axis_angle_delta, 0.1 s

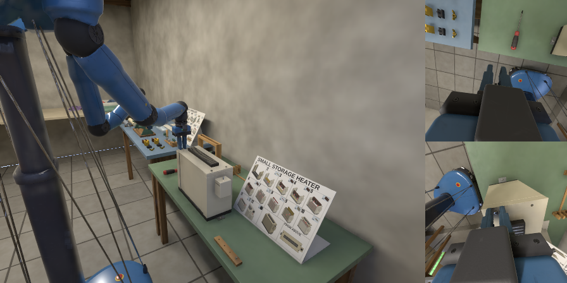R 510 157 269, 0 0 -100, 100 1 0, 17. L 407 439 336, 24 17 -96, 0 -99 -17, 17. Base. Camera 51 -956 708, 48 81 -32, 86 -51 0

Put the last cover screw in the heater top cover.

right position: 0.1 -0.1 0.6; gripper: 2.3
left position: 0.0 0.0 0.0
base: 0.0 0.0 0.0
